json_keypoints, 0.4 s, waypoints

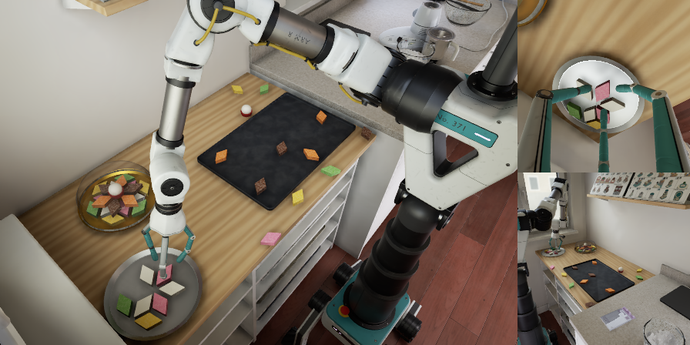R 543 -406 56, 26 1 -97, -27 96 -6, 56, tips 0 -34 200, 30 17 199, -29 17 199. Base. Camera 699 83 915, -48 -47 -74, -70 71 0
{"arm": {"points": [512.3, -407.0, 171.6, 553.3, -442.4, 58.0, 533.0, -369.7, 53.2], "thumb": [0.0, -34.5, 199.8], "index": [29.6, 16.9, 199.5], "middle": [-29.4, 17.2, 199.1]}, "base": [0.0, 0.0, 0.000]}

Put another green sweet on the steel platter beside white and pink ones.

{"arm": {"points": [356.3, -454.6, 198.9, 391.0, -490.7, 83.4, 371.1, -417.7, 79.5], "thumb": [0.0, -34.6, 199.8], "index": [30.0, 17.0, 199.5], "middle": [-29.5, 17.4, 199.1]}}
